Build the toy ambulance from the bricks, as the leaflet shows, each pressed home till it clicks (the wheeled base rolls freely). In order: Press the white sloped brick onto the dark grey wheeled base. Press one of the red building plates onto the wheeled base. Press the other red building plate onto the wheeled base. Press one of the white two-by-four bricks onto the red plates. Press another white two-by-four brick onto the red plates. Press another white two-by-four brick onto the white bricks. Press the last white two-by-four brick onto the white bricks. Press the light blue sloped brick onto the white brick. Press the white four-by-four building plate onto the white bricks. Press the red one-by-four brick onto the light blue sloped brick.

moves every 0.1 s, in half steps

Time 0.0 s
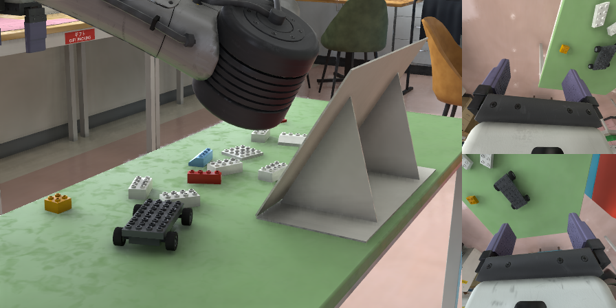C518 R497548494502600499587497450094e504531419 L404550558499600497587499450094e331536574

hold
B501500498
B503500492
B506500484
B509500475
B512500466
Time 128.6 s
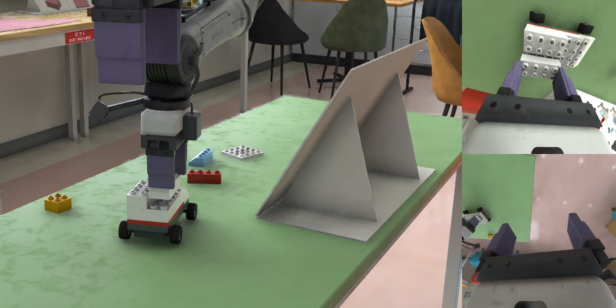C518 R478533402499600497479497402094e409516374 L475591503503600500521499598057e502524578

L499514502
hold
hold
L500500500
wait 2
L500504500
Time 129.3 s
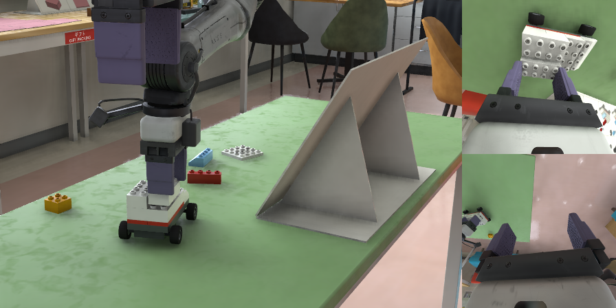C518 R478533402499600497479497402094e409516374 L475593503503600500522499598057e501525578

L497508501500498500500
L497510501
L498508499
L497508501
L494508504
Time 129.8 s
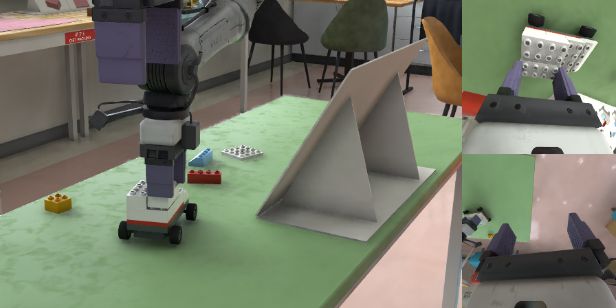C518 R478533402500600497479497402094e409516374 L475594503502600500521499598057e501526578

L491506505
L489508504
L493512501
L496518500
L497524503
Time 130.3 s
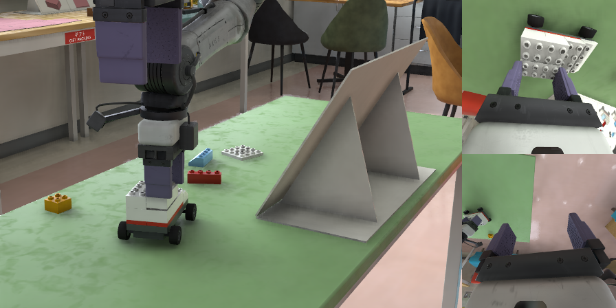C518 R478533402500600497479497402094e409516374 L475594503503600500521500598057e500527578

L498526505
L499524506
L499526506
hold
hold
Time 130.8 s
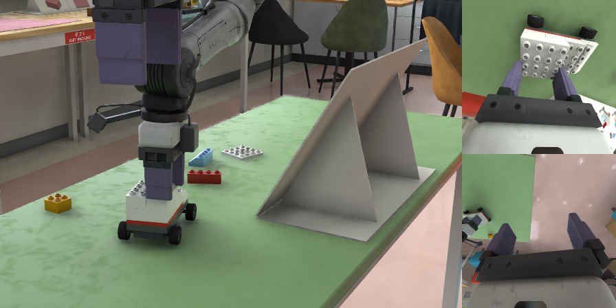C518 R478533402500600497479497402094e409516374 L475595503503600500521499598057e500527578

L500520504
L499516506
L500510504
L500506504
hold
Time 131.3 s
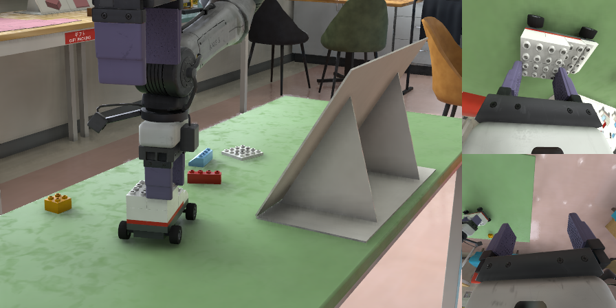C518 R478533402500600497479497402094e409516374 L475595503503600500521499598057e500527578

hold
hold
L500506500500500500514
L500506500500500500508
hold
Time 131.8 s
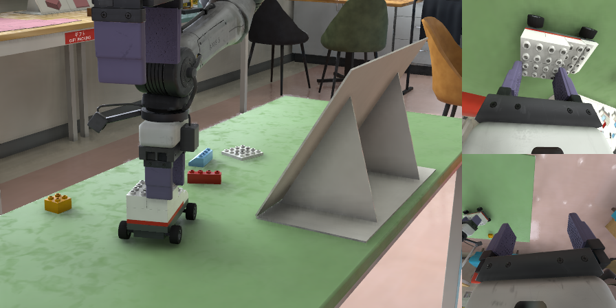C518 R478533402500600497479497402094e409516374 L475595503503600500521499598058e500527578

L499506502
hold
hold
L498502499
L497494501
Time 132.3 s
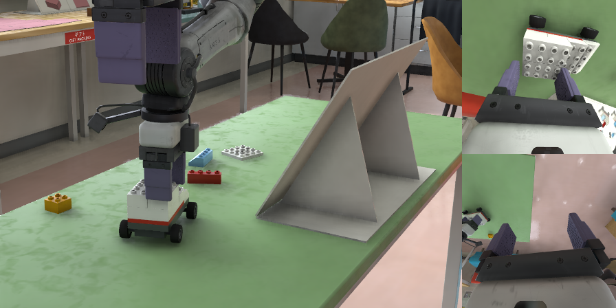C518 R478533402499600497479497402094e409516374 L475595503503600501521499598065e500527578

L500486509
L505480522
L508478545500502500511
L510480570
L510486594500502500500
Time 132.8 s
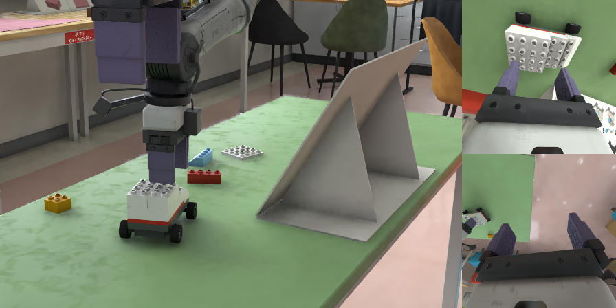C518 R478533402500600497479497402094e409516374 L476590512503600500522499598065e502523587

L511496608500502500500
L513504613500504500500
L514508614500504500500
L513512613
L512516611500502500500
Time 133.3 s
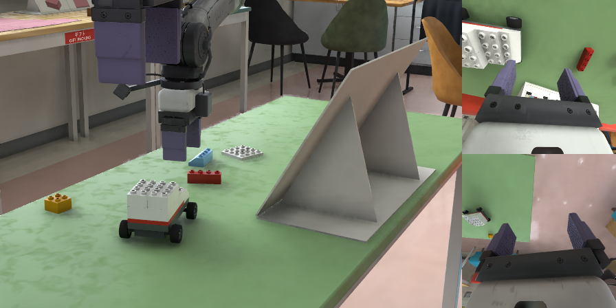C518 R478533402500600498479497402094e409516374 L479591541503600500524500597076e496514616

L511520608500504500500
L511524606
L512526604502502501500
L511526606502502501500
L511524606500504500500
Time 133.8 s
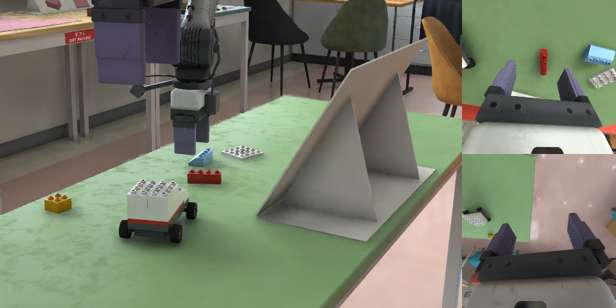C518 R478533402500600497479497402094e409516374 L482597569502600500527499596076e483506638

L512520609e449458560
L513516607500502500500
L512516600500502500500
L507520582500502500500
L501522562
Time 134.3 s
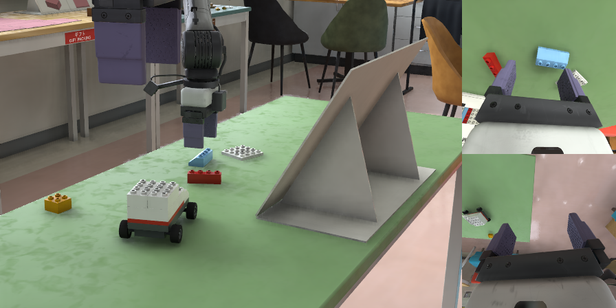C518 R478533402500600498479497402094e409516374 L485602595502600499529500596076e470497651

L496524538
L494524517
L496520505500502500500
L497512501
hold
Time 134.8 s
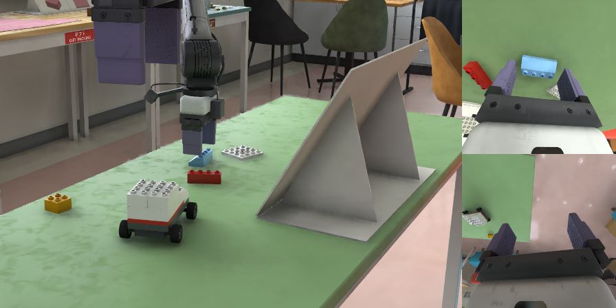C518 R478533402499600497479497402094e409516374 L484607601502600499530500595076e469498651

L500502500
hold
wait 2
L497502501
L496506500
L496508500
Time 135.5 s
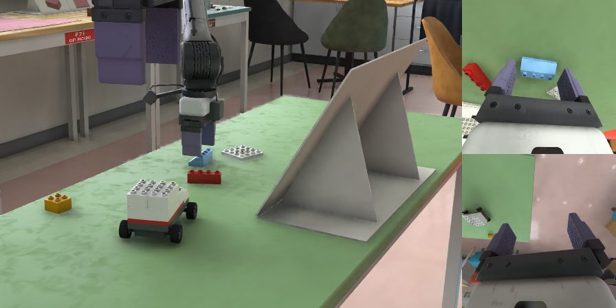C518 R478533402499600497479497402094e409516374 L483608601502600499530500595076e469498651

L497508501
hold
L500502500
L500502500500500500482
hold
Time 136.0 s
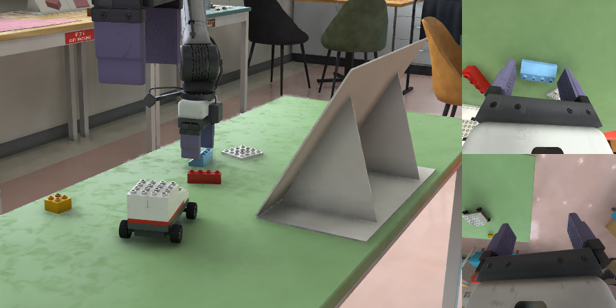C518 R478533402499600497479497402094e409516374 L483609601502600499530500595076e469499651

hold
hold
hold
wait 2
L500502500
L500506500
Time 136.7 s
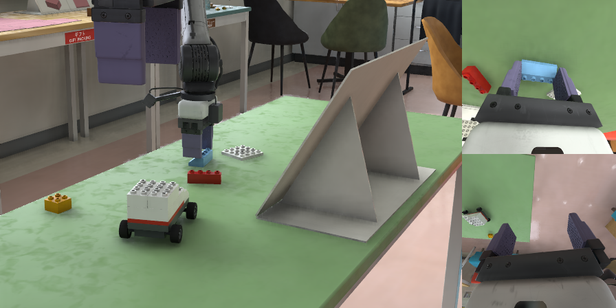C518 R478533402499600497479497402094e409516374 L483609601502600499530500595058e469499651

L498508499
hold
L498508499500500500489
hold
hold
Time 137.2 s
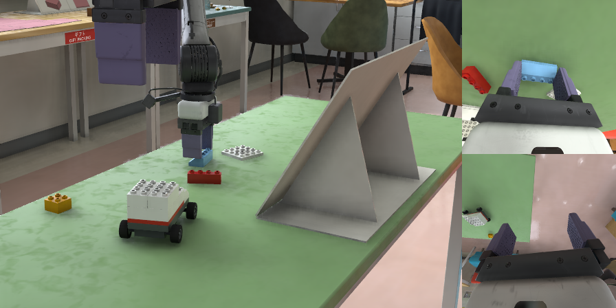C518 R478533402499600497479497402094e409516374 L483609601503600500530499595057e469499650

hold
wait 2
L498502499
L498492499
L498480499
L500470500
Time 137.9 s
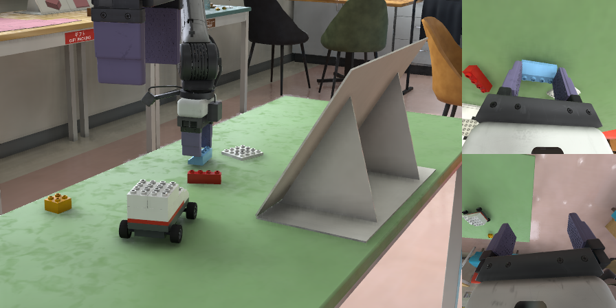C518 R478533402499600497479497402094e409516374 L483607601503600500530500595056e468498651

L500466500
L499468502
L500474500
L501482498
L501490498
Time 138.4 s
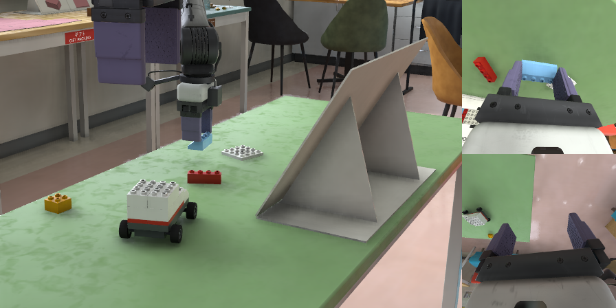C518 R478533402499600497479497402094e409516374 L483600601503600499530500595056e465494654

hold
hold
hold
L500498489500506500500
L499496473500512500500
L496492450500524500500
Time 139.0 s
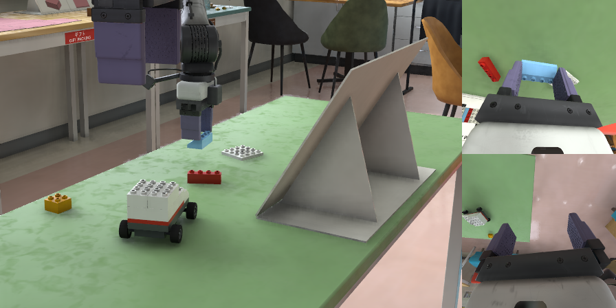C518 R478533402499600497479497402094e409516374 L483599599503600499532500595056e466495653

L492490431500534500500
L488484411500544500500e559518456
L486478399500550500500
L485476397500554500500
L485476397500554500500
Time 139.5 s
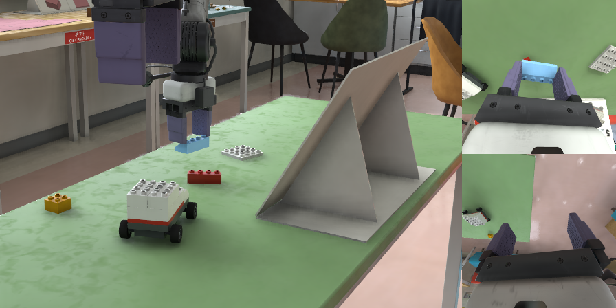C518 R478533402499600497479497402094e409516374 L479595575503600499568499574056e481500642

L484472399500552500500
L488466396499552502500
L488464396499552502500
L489466398500552500500
L489472398500554500500
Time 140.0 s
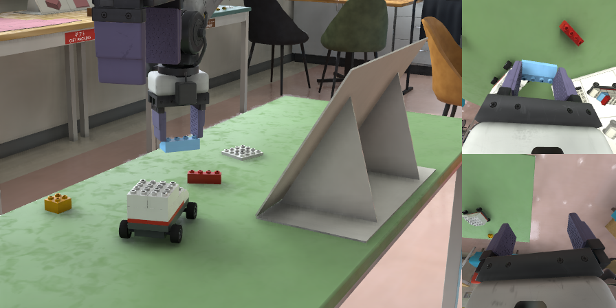C518 R478533402499600497479497402094e409516374 L476586549501600498594500534056e499503618

L490478395500554500500
L490488397500552500500
L490494401497550501500
L490504421497542501500
L491510443500530500500
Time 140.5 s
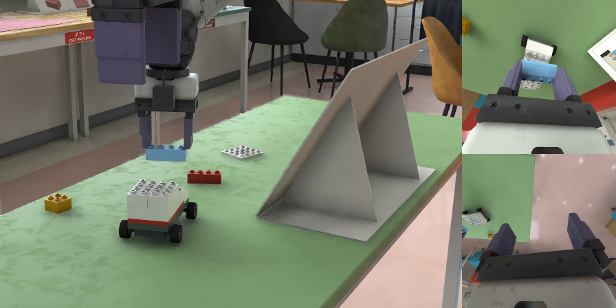C518 R478533402499600497479497402094e409516374 L473583523500600497599500489056e510503589

L495516467500518500500
L497518483500510500500
L498516495
L496510498
hold
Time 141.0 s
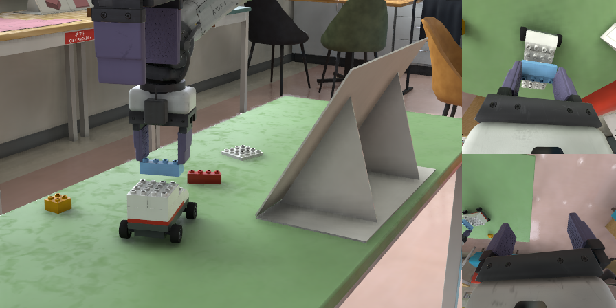C518 R478533402499600497479497402094e409516374 L472587519500600497598500480056e510505582

L498502499
hold
hold
L505508504500500500505
L507516508500502500500
L504522506
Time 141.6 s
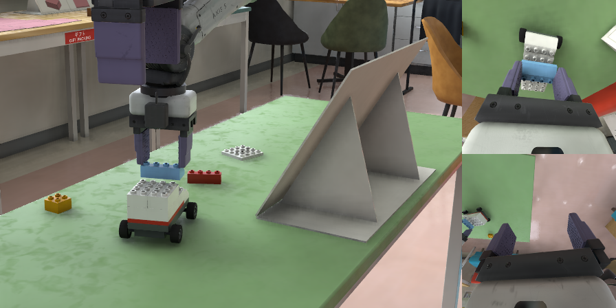C518 R478533402499600497479497402094e409516374 L472589519500600497598500479056e510506582

L500520500
L498516495
L498510495
L498508495
L498506495
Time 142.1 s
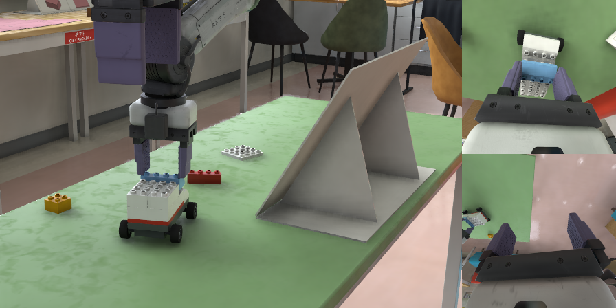C518 R478533402499600497479497402094e409516374 L472593519500600497598500479057e509509581

L498506495
L498506495
L500506496
L501506498
L500506500
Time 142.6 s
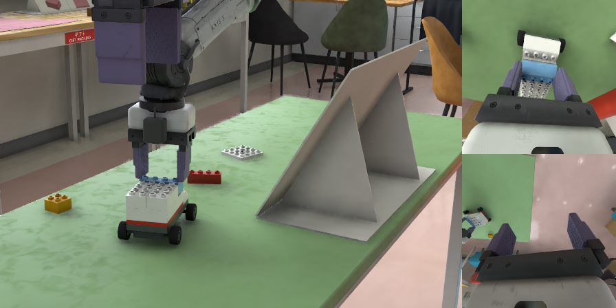C518 R478533402499600497479497402094e409516374 L472594517500600497598500479057e509510580

L497506503
L495508502
L492508503
L492514503
L495520502
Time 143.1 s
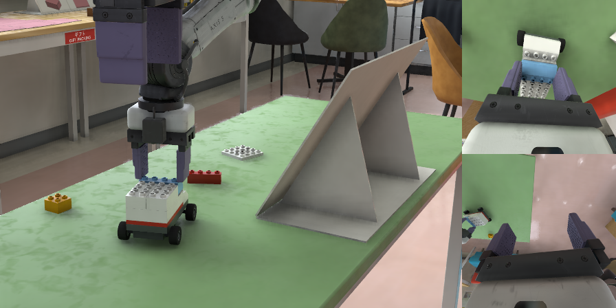C518 R478533402500600497479497402094e409516374 L472594517500600496598499479057e508510580

L497526503
L497530503
L498530505
L497534507
hold
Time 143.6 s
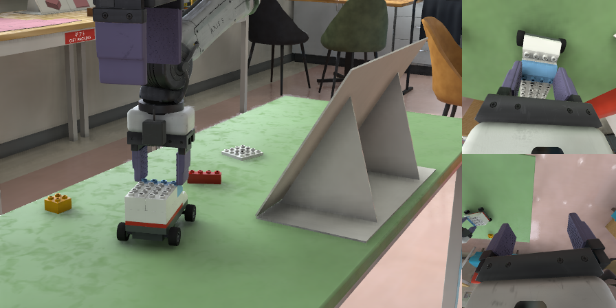C518 R478533402500600497479497402094e409516374 L471595516500600495598499479057e508511580

L499532508
L499526508
L498518510
L497512507
L495508506
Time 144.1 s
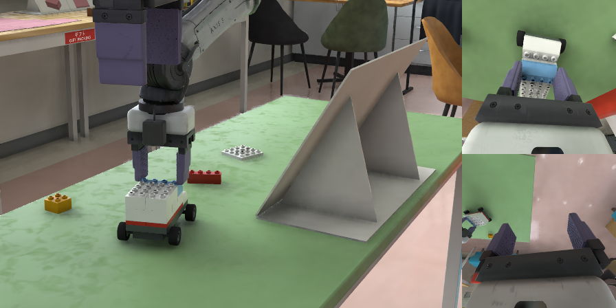C518 R478533402500600497479497402094e409516374 L472595517500600496598499479057e508511580

hold
hold
hold
hold
L495508502
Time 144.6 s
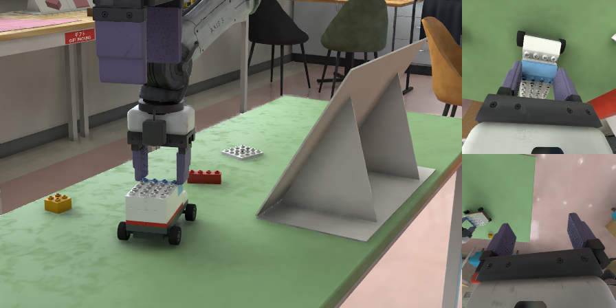C518 R478533402500600497479497402094e409516374 L472595517500600496598499479057e508510579

L495508502502500501515
L495508502500500500508
hold
L496508505
L496508505502500501500
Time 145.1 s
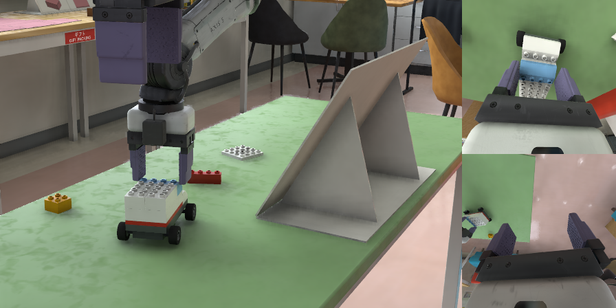C518 R478533402500600497479497402094e409516374 L472595517500600496598499479064e508510580

hold
L497506503
L497498503
L499490506501498498500
L505482513501490498500
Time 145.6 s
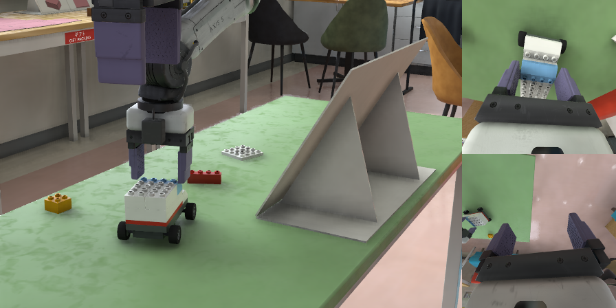C518 R478533402499600497479497402094e409516374 L471594518500600497598500479065e509510580

L513480525500480500511
L519482546500466500500
L524488564500452500500
L526494578500442500500
L529502587502434501500
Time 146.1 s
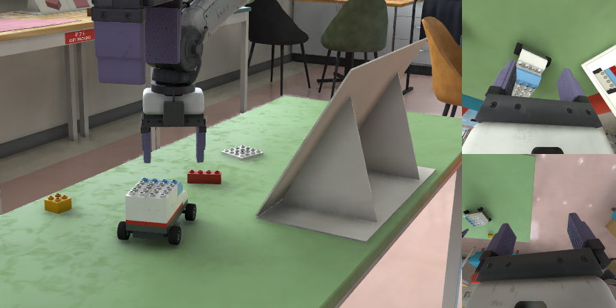C518 R478533402500600497479497402094e409516374 L475590528501600497600500508074e506507597

L531506593502432501500
L529512596500432500500
L530520595500432500500
L533526592500432500500
L538528592500432500500
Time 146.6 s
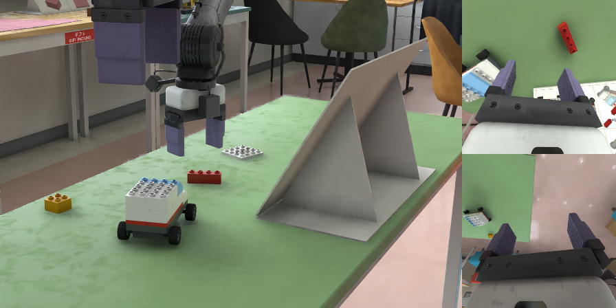C518 R478533402500600498479497402094e409516374 L484594554502600498573500569076e494506625

L538526590500432500500
L537520589500432500500
L535516588501432498500
L531514591503432499500
L528514594502434501500
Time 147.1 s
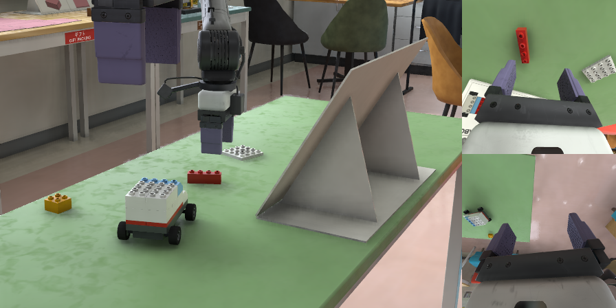C518 R478533402500600497479497402094e409516374 L494599578503600500519499598076e480503641

L528516594500434500500
L529516592500432500500
L530518590500432500500
L533518587500434500500
L531518582500440500500
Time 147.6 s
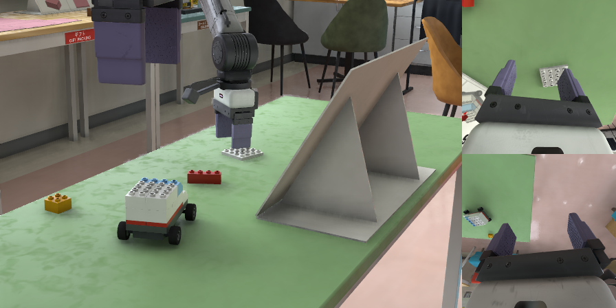C518 R478533402500600497479497402094e409516374 L502603602501600501458499591076e470499650

L528516570501448498500
L519520550501462498500
L512524532500476500500
L507524514500488500500
L502520505
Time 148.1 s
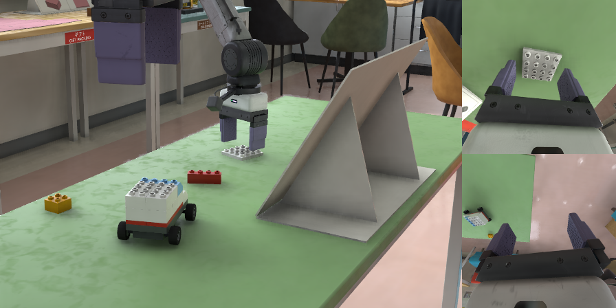C518 R478533402499600497479497402094e409516374 L506609615501600502432500574076e468500651

L502514501
L501508498
hold
hold
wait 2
L499502502
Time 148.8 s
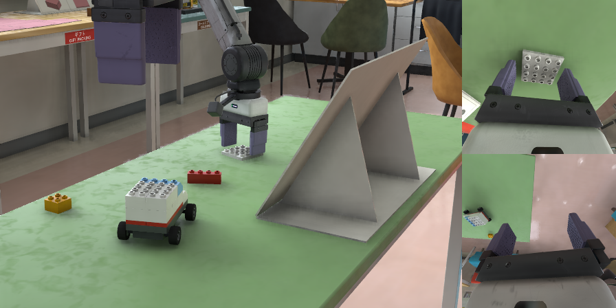C518 R478533402499600497479497402094e409516374 L507611614502600502432500574076e469501650

L498504504
L498506504
L497506501
L499504497
hold
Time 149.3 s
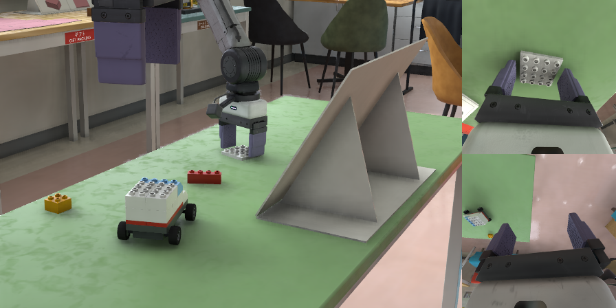C518 R478533402499600497479497402094e409516374 L506612615502600502432500574076e469502650

hold
L500500500500500500482
hold
hold
hold
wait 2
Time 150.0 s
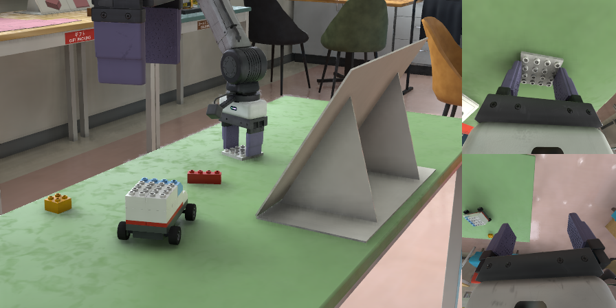C518 R478533402499600497479497402094e409516374 L506612615502600502432500574058e469502650

hold
L500504500
L502508501
hold
hold
L500506500500502500488
